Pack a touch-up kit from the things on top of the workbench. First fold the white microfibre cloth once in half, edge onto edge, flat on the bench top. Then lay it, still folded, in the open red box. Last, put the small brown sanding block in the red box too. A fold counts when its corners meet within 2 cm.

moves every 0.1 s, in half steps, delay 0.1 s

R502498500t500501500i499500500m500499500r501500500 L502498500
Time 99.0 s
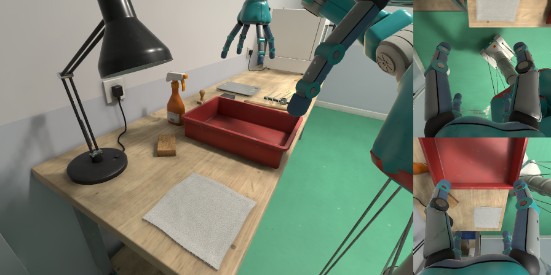C531 R529522405499600500525500403126t500427623i572500623m500572623r428500623e588482446 L538514297501600501476500597126t500573623i573500623m500427623r427500623e579474238

R496508489500496502500t500504501i495500502m500495502r505500502
R486522470498492502500t500513504i480500505m500480505r520500505
R482532459496490503500t500504500i496500500m500496500r504500500
R481534455497488505500t500502499i500500498m500500498r500500498
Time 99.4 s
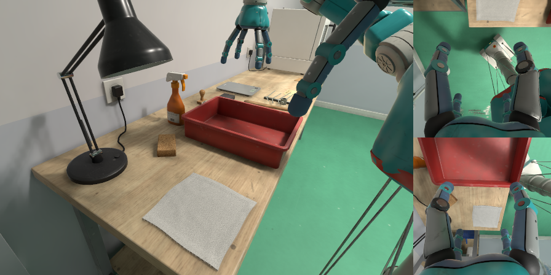C531 R527525401498600499529500404115t500435625i563500626m500563626r437500626e586481445 L539514297501600501476500597126t500573623i573500623m500427623r427500623e579474238

R481534455497486505500i505500497m500505497r495500497
R480534457497488505500t500501499i501500498m500501498r499500498
R480536457499488504500t500503499i498500499m500498499r502500499
R481536455499488504500t500505499i497500499m500497499r503500499
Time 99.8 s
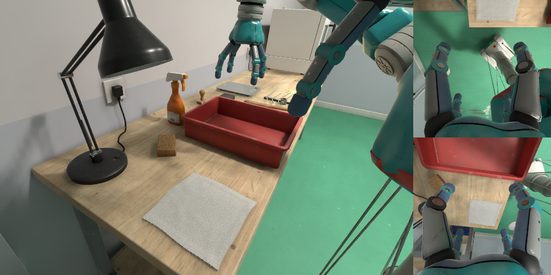C531 R523533391496600497538499407116t500435624i565500624m500565624r435500624e581478441 L539514297501600501476500597126t500573623i573500623m500427623r427500623e579474238

R481534455497488505500t500505500i496500500m500496500r504500500
R480532457497488505500i495500500m500495500r505500500
R480534457496488503500t500502500i495500500m500495500r505500500
R479534455496488503500t500503500i495500500m500495500r505500500e465490468
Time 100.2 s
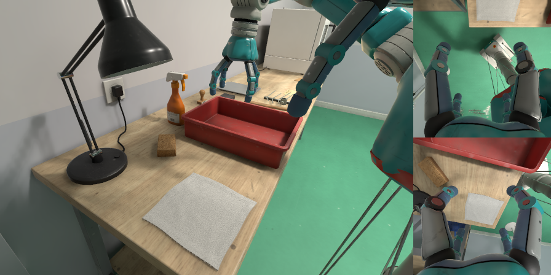C531 R518542381494600495546498411106t500440623i560500623m500560623r440500623e573476435 L539514297501600501476500597126t500573623i573500623m500427623r427500623e579474238

R481534455497488505500t500508500i495500500m500495500r505500500e467492468
R481534457497488505500t500503500i495500500m500495500r505500500e465498468
R481534457497486505500t500508500i495500500m500495500r505500500 L502496502
R480534457497486505500t500506500i495500500m500495500r505500500
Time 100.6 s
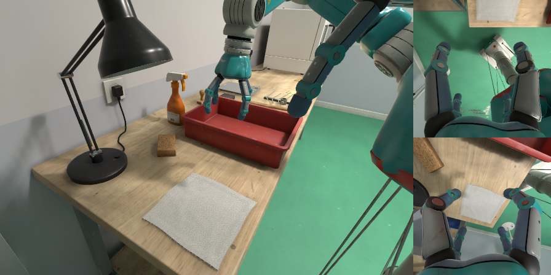C531 R514550371492599492555497416095t500446623i554500623m500554623r446500623e566475428 L539514297501600501476500597126t500573623i573500623m500427623r427500623e579474238

R480534457497488505500t500508500i495500500m500495500r505500500
R479534455497488505500t500506500i495500500m500495500r505500500
R479534455497488505500t500506500i495500500m500495500r505500500
R480534457499488504500t500505500i495500500m500495500r505500500
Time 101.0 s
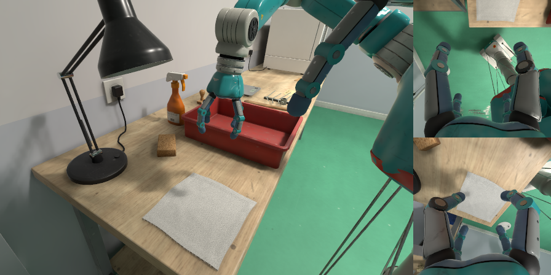C531 R509558361490599489563497422081t500454623i549500623m500549623r451500623e558476420 L538514297501600501476500597126t500573623i573500623m500427623r427500623e579474238

R481534457499488504500t500505500i495500500m500495500r505500500
R481534455497488505500t500504500i494500500m500494500r506500500
R479534455497488505500t500505500i495500500m500495500r505500500
R480534457497488505500t500505500i494500500m500494500r506500500
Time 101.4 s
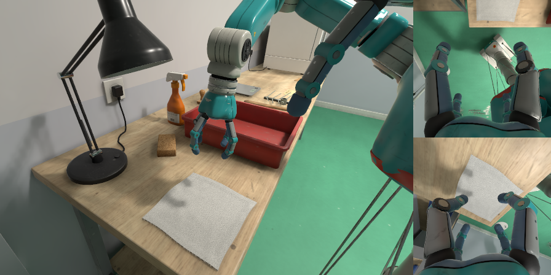C531 R505566351489598486569498428070t500460623i543500623m500543623r457500623e550480412 L538514297501600501476500597126t500573623i573500623m500427623r427500623e579474238

R480534457497488505500t500505500i495500500m500495500r505500500
R481534457497488505500t500505500i494500500m500494500r506500500
R481534455496488503500t500505500i495500500m500495500r505500500
R479534455496486503500t500505500i494500500m500494500r506500500
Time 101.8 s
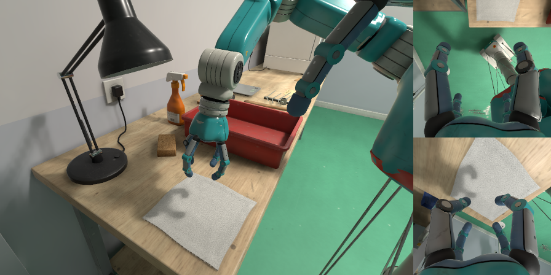C531 R500574341487598483576498435058t500466623i537500623m500537623r463500623e544486403 L538514297501600501476500597126t500573623i573500623m500427623r427500623e579474238

R480534457497486505500t500506500i495500500m500495500r505500500
R481534457499488504500t500505500i494500500m500494500r506500500
R481534457499488504500t500506500i495500500m500495500r505500500
R479534455497488505500i495500500m500495500r505500500
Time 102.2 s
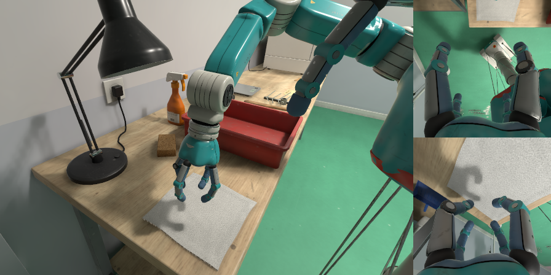C531 R496583331487597480582499443046t500472623i531500623m500531623r469500623e539493395 L538514297501600501476500597126t500573623i573500623m500427623r427500623e579474238

R486524468497492505500i495500500m500495500r505500500
R495508487498496502500t500503499i496500499m500496499r504500499
Rt500509497i487500496m500487496r513500496
Rt500499500i498500500m500498500r502500500
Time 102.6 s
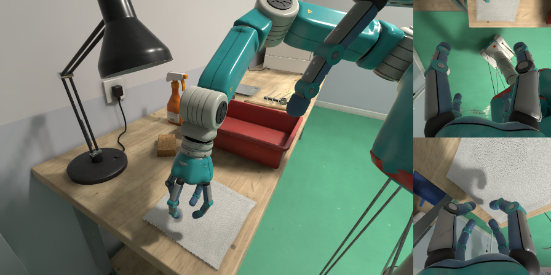C531 R493587325486597478585500447036t500476623i526500623m500526623r474500623e537499389 L538514297501600501476500597126t500573623i573500623m500427623r427500623e579474238

Rt500497501
hold
hold
R502494502
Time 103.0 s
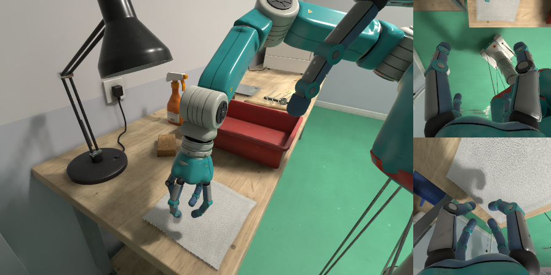C531 R493587325486597478585500447035t500475623i524500623m500524623r476500623e537499389 L538514297501600501476500597126t500573623i573500623m500427623r427500623e579474238

hold
hold
R502500500502500500500
R499512494507500495500
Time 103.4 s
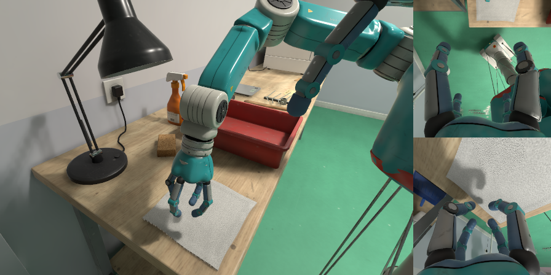C531 R493587326486597478585500447036t500475623i524500623m500524623r476500623e537499389 L538514297501600501476500597126t500573623i573500623m500427623r427500623e579474238

R496524489515500491500
R495534485520500488500
R495538483524500485500
R495536483522500486500
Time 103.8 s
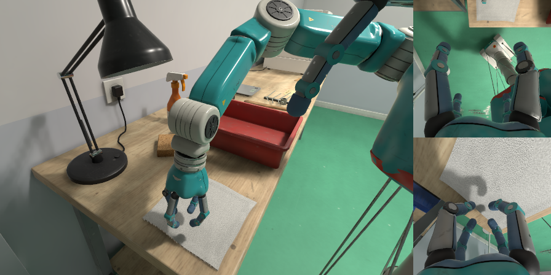C531 R492593323494599490585500447036t500475623i524500623m500524623r476500623e536504381 L538514297501600501476500597126t500573623i573500623m500427623r427500623e579474238

R497528486517500491500
R501516494509500494500
hold
hold
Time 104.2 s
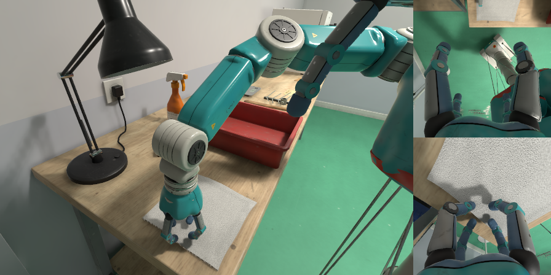C531 R492599321501600500585499447036t500475623i524500623m500524623r476500623e536512369 L538514297501600501476500597126t500573623i573500623m500427623r427500623e579474238

R500496500500500502500
R500496500
R502500500
R502502502
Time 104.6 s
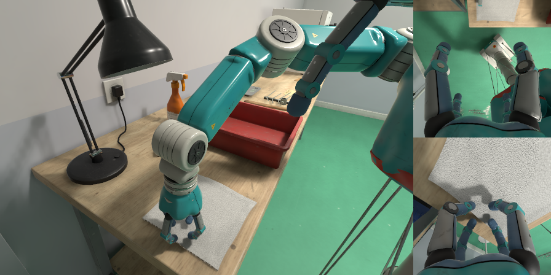C531 R492599321500600500585500447036t500475623i524500623m500524623r476500623e536512369 L538514297501600501476500597126t500573623i573500623m500427623r427500623e579474238

R502504502
R502504500
R502504500
R502502500
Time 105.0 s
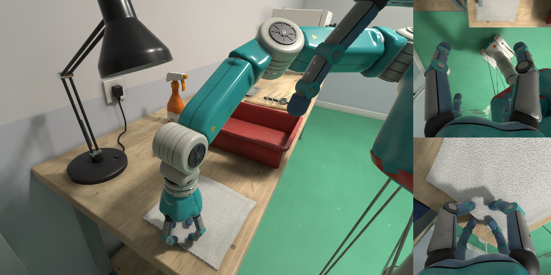C531 R492601321500600500585500447036t500475623i524500623m500524623r476500623e536513369 L538514297501600501476500597126t500573623i573500623m500427623r427500623e579474238

R502502500
R502504502t500505500i496500500m500496500r504500500
Ri495500500m500495500r505500500
R503500504t500506500
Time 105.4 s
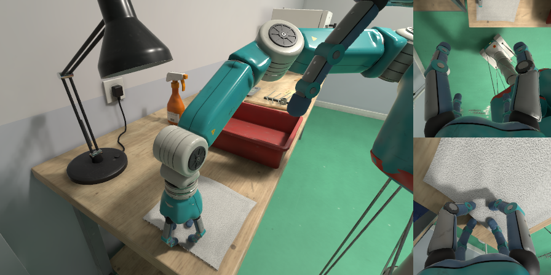C531 R492602321500600500585500447033t500477623i523500623m500523623r477500623e536514368 L538514297501600501476500597126t500573623i573500623m500427623r427500623e579474238

R505502505t500506500i495500500m500495500r505500500
R505502505t500506500i495500500m500495500r505500500
R505502505t500506500i495500500r505500500
R505504505t500506500i495500500m500495500r505500500
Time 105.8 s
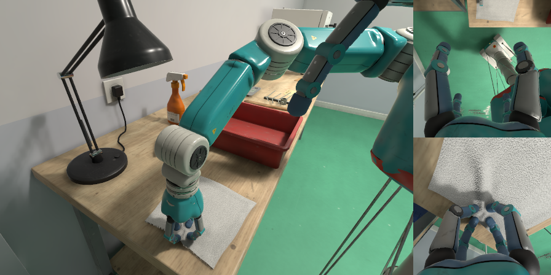C531 R492602322500600500585500447020t500484623i518500623m500518623r482500623e535514369 L539514297501600501476500597126t500573623i573500623m500427623r427500623e579474238

R505504507t500506500i495500500m500495500r505500500
R505502507t500506500i495500500r505500500
R505504507t500506500i495500500m500495500r505500500
R505504507t500506499i495500500m500495500r506500500
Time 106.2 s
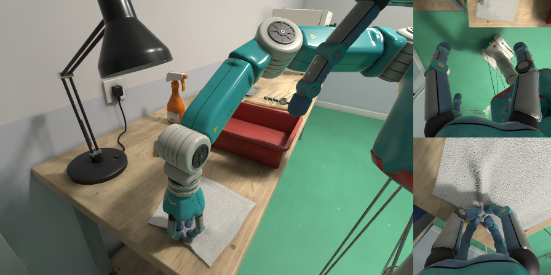C531 R493602323500600500585500447010t500490624i513500623m500514623r487500624e535513370 L539514297501600501476500597126t500573623i573500623m500427623r427500623e579474238

R505504507t500502499i494500500m500494500r506500500
R505506507i493500499m500493499r508500499
R505506507i497500499m500497499r509500499
R505506505t500509495i488500493m500488493r513500493
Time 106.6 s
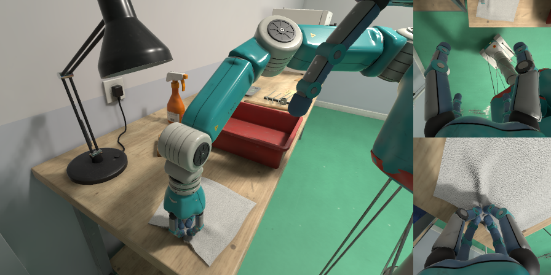C531 R493602324499600500585500447009t500490624i512500625m500512625r489500625e535512371 L539514297501600501476500597126t500573623i573500623m500427623r427500623e579474238

Rt500523485i469500477m500469477r531500476
Rt500533473i458500458m500457458r542500455
Rt500534468i456500450m500456451r543500448
Rt500532469i457500451r542500449
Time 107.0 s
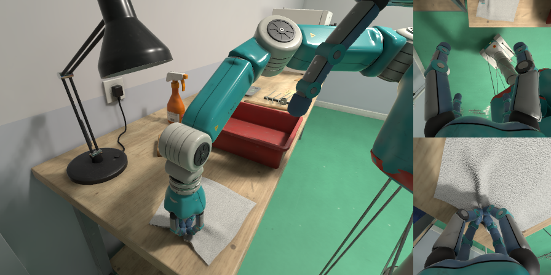C531 R493602324500600500585500447003t500494623i509500623m500510623r492500624e535512372 L539514297501600501476500597126t500573623i573500623m500427623r427500623e579474238

Rt500531471m500457452r542500450
Ri458500452
R503494504498500500500
R508486511493500503500
R512476518485500509500
R517464523480500512500
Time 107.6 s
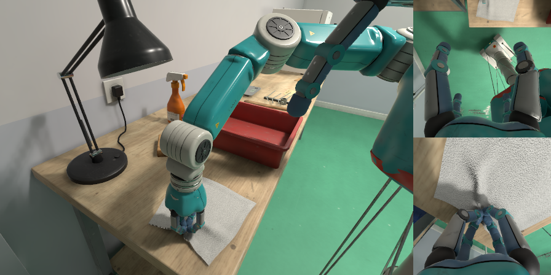C531 R494601325499600498585500447001t500495622i508500623m500510623r493500624e535510374 L538514297501600501476500597126t500573623i573500623m500427623r427500623e579474238

R519458527476500515500
R523460532475500517500
R524466538471500520500
R526474542469500520500
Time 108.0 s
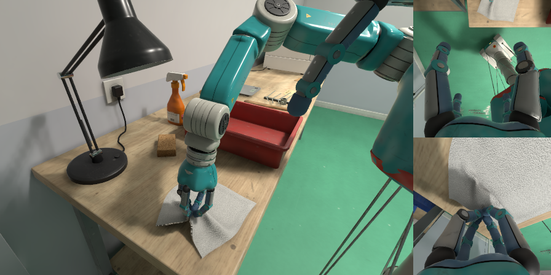C531 R497593330488597481585500447001t500495622i508500623m500510623r492500624e537500391 L538514297501600501476500597126t500573623i573500623m500427623r427500623e579474238

R529482543469500520500
R531492545469500520500i459500453
R533500543469500518500m500458453
R532512541469498518500
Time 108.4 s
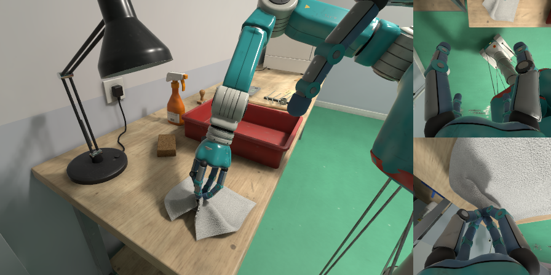C531 R502589339474588460585501447001t500495622i508500623m500509623r493500624e543495409 L538514297501600501476500597126t500573623i573500623m500427623r427500623e579474238

R530520541471498518500t500526475i463500458
R528526541475500517500
R523526536479500516500
R518524531484500513500i462500457
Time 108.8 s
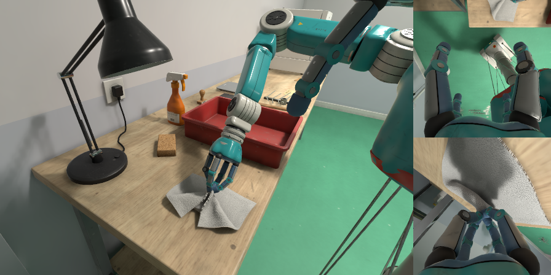C531 R508593347465573442585499447000t500499620i505500621m500508623r493500623e554509430 L538514297501600501476500597126t500573623i573500623m500427623r427500623e579474238

R515520524487500509500i462500457
R509510513
hold
hold
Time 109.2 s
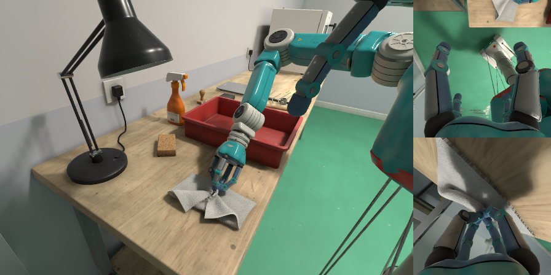C531 R511597352460565435585499447000t500499620i506500621m500508623r493500623e562520439 L538514297501600501476500597126t500573623i573500623m500427623r427500623e579474238

hold
R502498502t500524476i463500459m500460456r541500453e507508507
R503498504t500513487i474500476m500471474r529500472
R505498507t500492500i499500496m500496494r504500493
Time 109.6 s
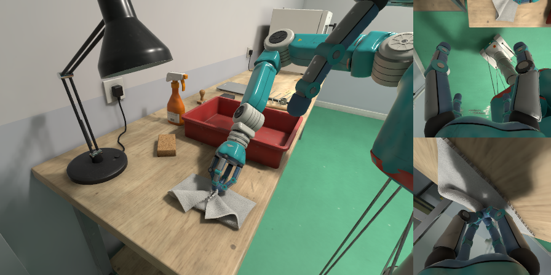C531 R511597352460565435585499447000t500499620i506500621m500508623r493500623e562521439 L538514297501600501476500597126t500573623i573500623m500427623r427500623e579474238

R505496507t500480503i515500501m500512500r487500499
R508496511t500477505i515500502m500513501r485500500
R511498512t500484505m500513502r485500501e514504511
R513498516t500494501m500508501r491500501e519506515
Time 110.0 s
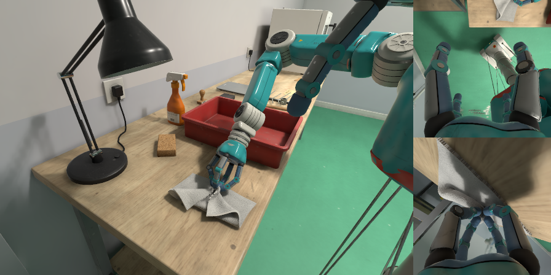C531 R512597354460565435585499447019t500484622i515500621m500516622r485500622e564520440 L538514297501600501476500597126t500573623i573500623m500427623r427500623e579474238

R514498518m500502500r498500501
R514496522i502500501m500499500
R517498523i502500501
R517498523
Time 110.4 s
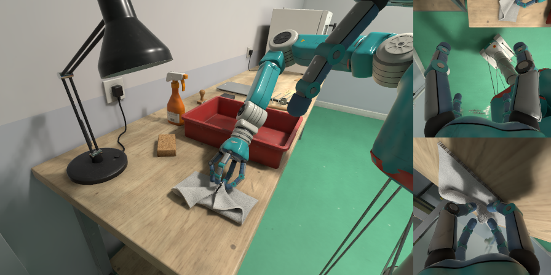C531 R515597358460565435585500447031t500478623i521500623m500523623r477500623e568520443 L538514297501600501476500597126t500573623i573500623m500427623r427500623e579474238

R516496521
R505480507
R494466491
R488466480504500497500
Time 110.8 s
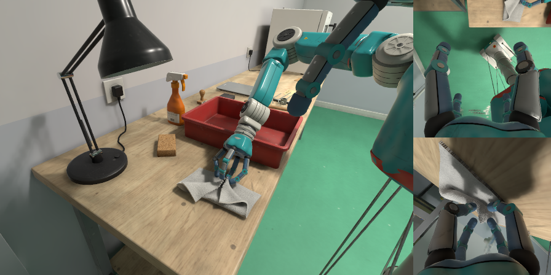C531 R517595362460565435585500447030t500478623i522500623m500522623r478500623e571518446 L539514297501600501476500597126t500573623i573500623m500427623r427500623e579474238

R486474478511500494500
R488480478520500488500e459462467
R490484481527500483500e456462462
R491488485529500480500e455466456
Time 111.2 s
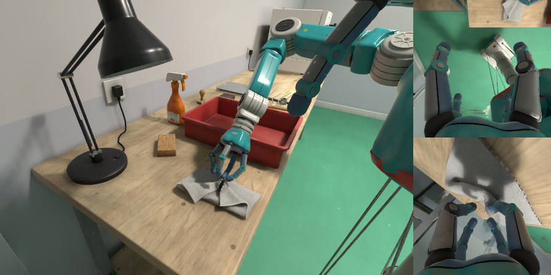C531 R514590357463572441585500447030t500478623i522500623m500522623r478500623e565511441 L538514297501600501476500597126t500573623i573500623m500427623r427500623e579474238

R491490485531500480500
R491490483531500480500
R491490483531500480500
R490490481531500480500
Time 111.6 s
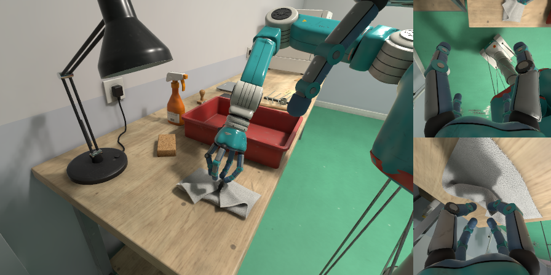C531 R512589354475588459585500447030t500478623i522500623m500522623r478500623e555504431 L538514297501600501476500597126t500573623i573500623m500427623r427500623e579474238

R490490481529500482500
R488492482529500482500
R489494484531500482500
R491494483531500482500
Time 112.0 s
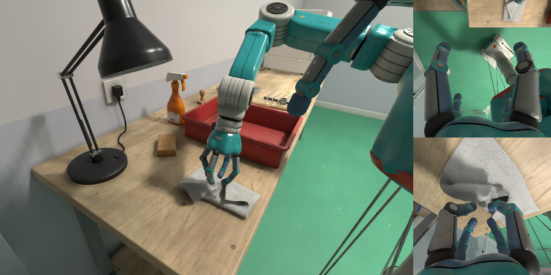C531 R510588351488597481585500447030t500478623i522500623m500522623r478500623e547502419 L538514297501600501476500597126t500573623i573500623m500427623r427500623e579474238

R493494483527502483500
R496494489516500489500
R500496498
hold
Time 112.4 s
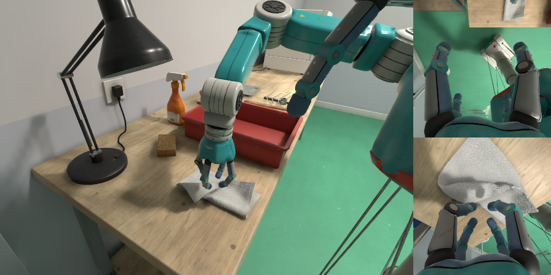C531 R508588348500600499585500447030t500478623i522500623m500522623r478500623e541502406 L538514297501600501476500597126t500573623i573500623m500427623r427500623e579474238

hold
R506504499502514502500t500502501i498500500m500498500r502500500
R512510498505528503500t500504499i492500497m500493498r508500497e495496487
R514512497505532505500t500502500i497500500m500497500r503500500
